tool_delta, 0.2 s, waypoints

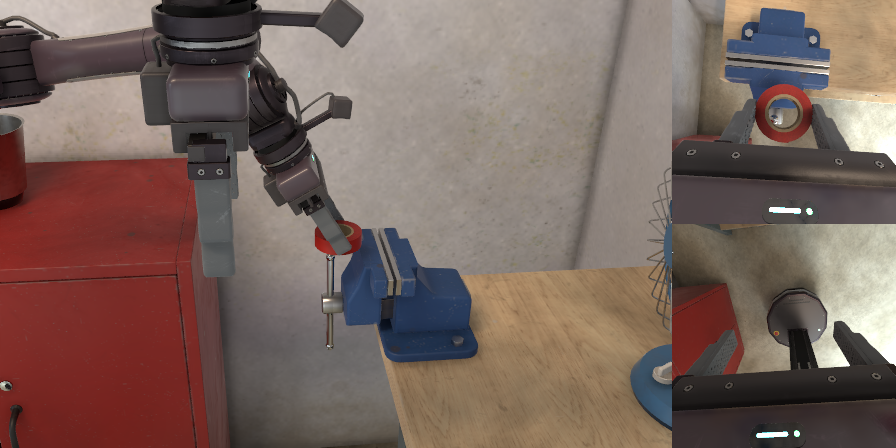R -82 233 453, 0 100 0, 11 0 -99, 110. L 7 429 797, 50 87 5, 11 -1 -99, 60. Camera 596, 1 47 89, 100 -1 0

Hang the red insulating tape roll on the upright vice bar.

R501501500500500500500 L489490495501501499495
